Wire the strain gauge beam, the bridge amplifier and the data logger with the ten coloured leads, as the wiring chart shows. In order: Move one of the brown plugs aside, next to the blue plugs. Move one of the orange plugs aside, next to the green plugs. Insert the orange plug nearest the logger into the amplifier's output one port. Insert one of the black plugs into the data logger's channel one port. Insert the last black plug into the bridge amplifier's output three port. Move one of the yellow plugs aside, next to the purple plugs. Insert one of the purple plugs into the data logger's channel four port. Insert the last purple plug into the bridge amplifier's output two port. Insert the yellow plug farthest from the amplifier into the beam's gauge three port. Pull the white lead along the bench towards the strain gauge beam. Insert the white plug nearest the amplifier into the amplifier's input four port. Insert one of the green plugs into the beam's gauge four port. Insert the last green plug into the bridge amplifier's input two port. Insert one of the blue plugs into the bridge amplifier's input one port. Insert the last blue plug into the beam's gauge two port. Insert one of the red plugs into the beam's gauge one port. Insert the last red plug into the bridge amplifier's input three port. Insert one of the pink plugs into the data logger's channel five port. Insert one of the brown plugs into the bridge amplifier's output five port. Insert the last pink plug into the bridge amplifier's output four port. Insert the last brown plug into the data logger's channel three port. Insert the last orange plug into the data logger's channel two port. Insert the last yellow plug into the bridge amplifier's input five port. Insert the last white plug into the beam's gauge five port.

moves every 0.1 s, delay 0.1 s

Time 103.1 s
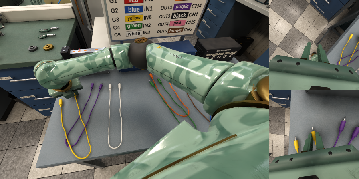C553 R429614330485594530589499546012e508555325 L381581265482594528582499557023e376546182 E465553

R510466498500507500500
R518470505500510500500
R527478514500513500500
R535490523500516499500
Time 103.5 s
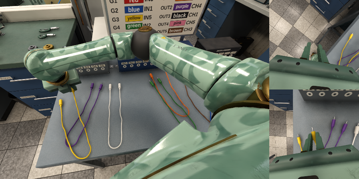C553 R433603330487594532592500538012e510547329 L381581265482594528582499557023e376546182 E465553

R540500529500518499500
R536507529499517499500
R529511527500515500500
R517518523500513500500
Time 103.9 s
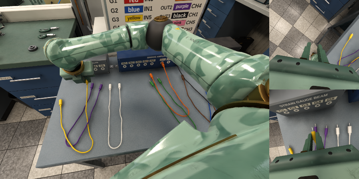C553 R448601340495594533599499515012e521544335 L381581265482594528582499557023e375546182 E465553

R507524519500511500500
R501523515500507500500
R500520511501503500500
R500514506
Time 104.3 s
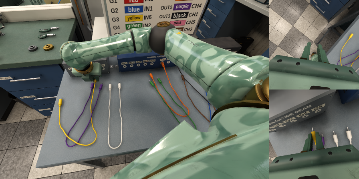C553 R453611349501594533600499499012e523549335 L381581265482594528582499557023e376546182 E465553

R500509503500500500500
R500504501
hold
hold
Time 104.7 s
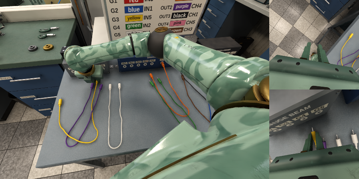C553 R453615351502594533600499498012e523552335 L381581265482594528582499557023e375546182 E465553

hold
hold
R500499500500500500514
R501499500500500500511
hold
